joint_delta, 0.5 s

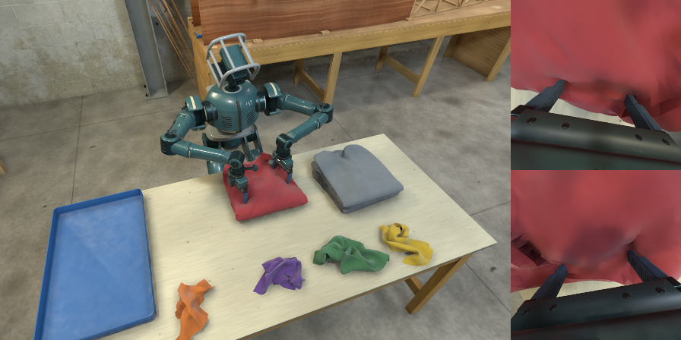R joints 102 30 -101 91 -80 85 -43, 490 -117 845, 0 -1 -100, 97 24 0, 109. L joints 98 37 -96 106 -84 87 -8, 435 126 838, -1 0 -100, -97 -24 1, 109. Torso joints 250. Base. Camera 1428 -357 1938, -67 23 -70, 33 95 0

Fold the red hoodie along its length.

R498500498501500499501501 L498499498503498499501501 B489500500
